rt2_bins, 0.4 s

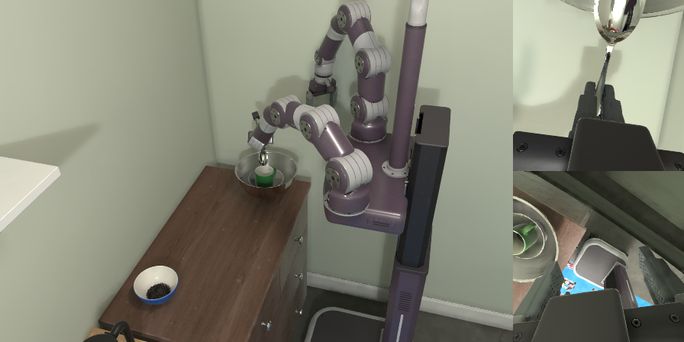R 278 -437 342, 6 -6 -100, -74 -67 0, 94. L 483 -303 259, 23 -86 -46, 97 26 0, 10. Camera -98 1320 1349, 29 -75 -59, -95 -32 -5

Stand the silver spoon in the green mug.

0 128 128 128 128 128 128 0 129 127 100 128 128 128 255
